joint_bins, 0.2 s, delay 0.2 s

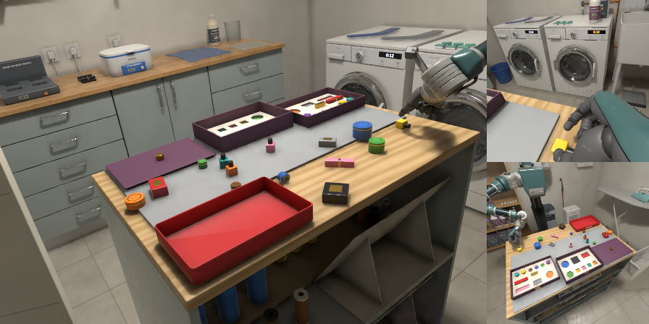R joints 75 54 -110 125 -163 100 -1, 499 -239 58, 65 6 -75, 12 -99 2, 16, tips 15 25 124, 15 69 126, 6 43 74, -9 40 66, -21 39 59. Torso joints 727. Base. Camera -143 637 449, 79 -42 -45, -51 -85 -10

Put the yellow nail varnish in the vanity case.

131 126 123 128 129 128 133 42 128 128 128 128 128 128 128 128 128 128 128 128 128 128 128 126 128 128 128
